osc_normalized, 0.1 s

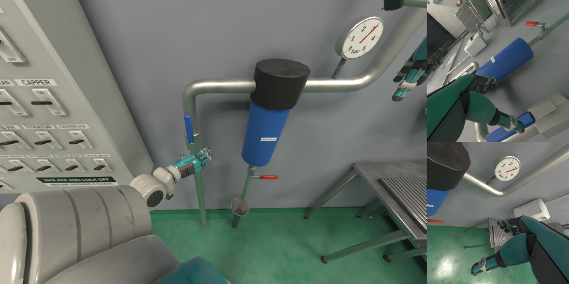R 414 14 1293, 0 0 -100, 100 0 0, 63, tips 10 -8 81, 14 69 82, 3 70 83, -8 70 80, -19 69 68. L 253 294 1047, 73 63 -28, -67 73 -12, 63, tips 10 8 81, 14 -69 82, 3 -70 83, -8 -70 80, -19 -69 68. Camera 83 59 1386, 51 50 -70, 70 -72 0

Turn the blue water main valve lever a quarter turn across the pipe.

[0.000, 0.000, 0.000, 0.000, 0.000, 0.000, -1.00, 0.000, 0.000, 0.000, 0.000, 0.000, 0.000, 0.000, 0.000, 0.000, 0.000, 0.000, 0.000, 0.000, 0.000, 0.000, -0.048, 0.015, 0.060, 0.140, -0.086, 0.041, -1.00, 0.000, 0.000, 0.000, 0.000, 0.000, 0.000, 0.000, 0.000, 0.000, 0.000, 0.000, 0.000, 0.000, 0.000, 0.000]
